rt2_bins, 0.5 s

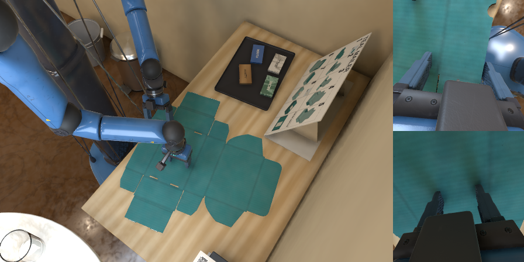R 365 -87 815, 0 0 -100, 100 6 0, 59. L 217 25 810, 28 -47 -84, -96 -7 -28, 92. Base. Camera 667 -453 1912, -24 41 -88, 90 44 -4

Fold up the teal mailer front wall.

0 128 128 128 128 128 128 92 134 129 133 128 128 128 5 128 128 128
